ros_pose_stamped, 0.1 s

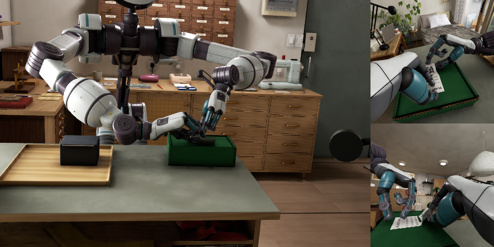R 854 132 964, -4 85 -52, 52 46 72, 0, tips 22 45 152, 24 72 154, 9 56 79. L 765 171 958, -2 -41 -91, -99 11 -2, 4, tips 21 -40 153, 24 -74 155, 8 -55 93. Base. Camera 2190 -320 1361, -93 28 -24, 27 96 6
right_pose: {position: {x: 0.8545, y: 0.1317, z: 0.9635}, orientation: {x: -0.226, y: -0.841, z: -0.468, w: 0.149}}
right_gripper: {position: 0.0000}
right_thumb: {thumb_x: 0.0218, thumb_y: 0.0454, thumb_z: 0.1524}
right_index: {index_x: 0.0242, index_y: 0.0722, index_z: 0.1542}
right_middle: {middle_x: 0.0086, middle_y: 0.0561, middle_z: 0.0785}
left_pose: {position: {x: 0.7655, y: 0.1706, z: 0.9576}, orientation: {x: 0.650, y: -0.731, z: 0.147, w: 0.147}}
left_gripper: {position: 0.0041}
left_thumb: {thumb_x: 0.0205, thumb_y: -0.0401, thumb_z: 0.1533}
left_index: {index_x: 0.0241, index_y: -0.0745, index_z: 0.1546}
left_middle: {middle_x: 0.0085, middle_y: -0.0547, middle_z: 0.0932}
base: {forward: 0.0000, left: 0.0000, turn_left: 0.000}

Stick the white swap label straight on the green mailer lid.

right_pose: {position: {x: 0.8468, y: 0.1302, z: 0.9625}, orientation: {x: -0.225, y: -0.841, z: -0.468, w: 0.149}}
right_thumb: {thumb_x: 0.0222, thumb_y: 0.0455, thumb_z: 0.1524}
right_index: {index_x: 0.0240, index_y: 0.0717, index_z: 0.1541}
left_gripper: {position: 0.0031}
left_thumb: {thumb_x: 0.0211, thumb_y: -0.0412, thumb_z: 0.1532}
left_index: {index_x: 0.0234, index_y: -0.0746, index_z: 0.1549}
left_middle: {middle_x: 0.0085, middle_y: -0.0547, middle_z: 0.0933}
